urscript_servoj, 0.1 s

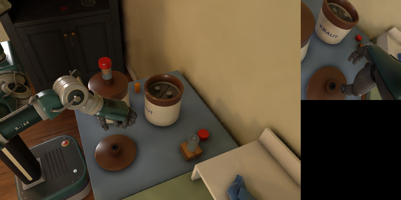R joints 55 126 -38 126 105 -61 24, 335 -415 913, 0 0 -100, 98 -18 0, 60, tips 15 9 124, 24 84 125, 6 84 125, -10 40 66, -21 39 59. Torso joints 445. Camera 201 -848 1491, 35 59 -72, 87 -50 1
servoj([0.9564, 2.2028, -0.6594, 2.1923, 1.8357, -1.0608, 0.4132])
rq_move(94)
set_thumb([0.015, 0.009, 0.124])
set_index([0.024, 0.084, 0.125])
set_middle([0.006, 0.084, 0.125])
set_ring([-0.010, 0.040, 0.066])
set_little([-0.021, 0.039, 0.059])
set_torso([0.445])

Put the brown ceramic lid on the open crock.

servoj([1.0255, 2.2589, -0.8146, 2.2601, 1.8044, -0.9820, 0.3828])
rq_move(95)
set_middle([0.006, 0.085, 0.125])
set_little([-0.022, 0.039, 0.059])
